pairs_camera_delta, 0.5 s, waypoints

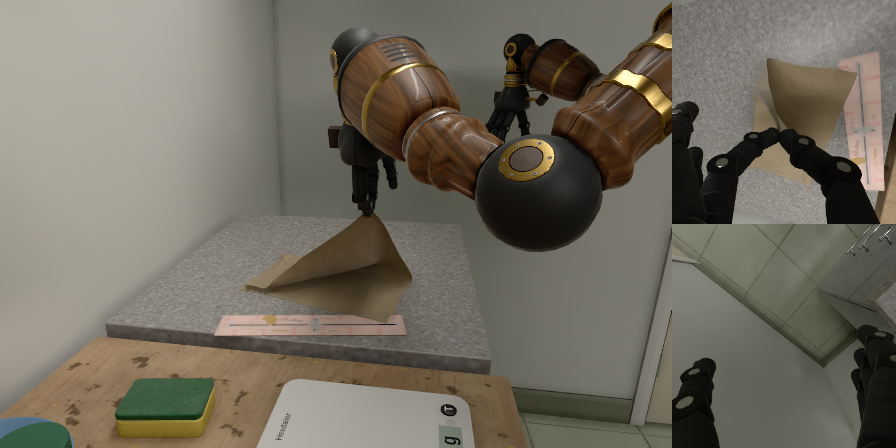R 459 -214 1261, 0 95 31, -82 18 -55, 126, tips 0 -75 145, 23 74 147, 0 74 147, -23 74 147. L 52 -30 768, 9 84 53, -31 53 -79, 0, tips 0 4 145, 23 -82 143, 0 -11 149, -23 -85 142. Camera 373, 0 -95 -31

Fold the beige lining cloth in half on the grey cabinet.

R: position x=+0 y=+0 z=+0 | L: position x=+2 y=+27 z=-19 rotation rx=-1.2 ry=-0.2 rz=+0.7 thumb thumb_x=+0 thumb_y=-6 thumb_z=-3 index index_x=+0 index_y=+0 index_z=+0 middle middle_x=+0 middle_y=+13 middle_z=-6 ring ring_x=+0 ring_y=+0 ring_z=+0
